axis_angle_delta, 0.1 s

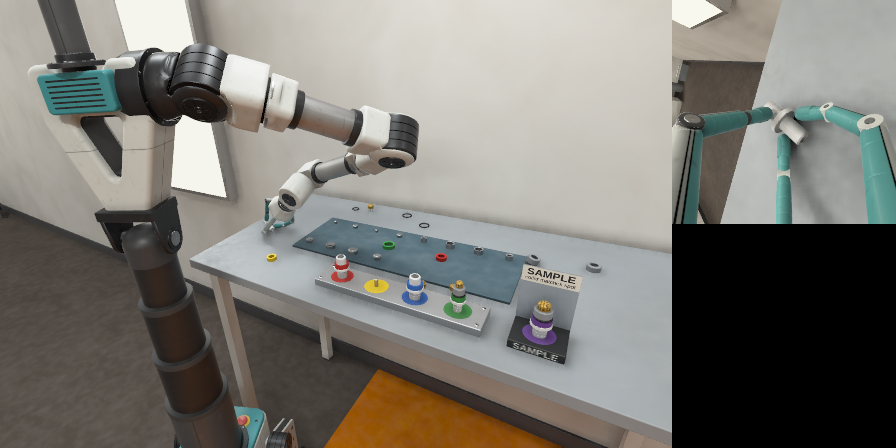R 479 -87 22, 56 55 -62, -44 -44 -78, 29, tips 0 -21 199, 18 10 199, -18 10 199. Base. Camera -648 -550 561, 89 18 -42, 16 -98 -8

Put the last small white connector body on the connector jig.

position: 0.0 0.0 -0.2; gripper: 2.9; thumb: 0.0 0.0 0.0; index: 0.0 0.0 0.0; middle: 0.0 0.0 0.0
base: 0.0 0.0 0.0
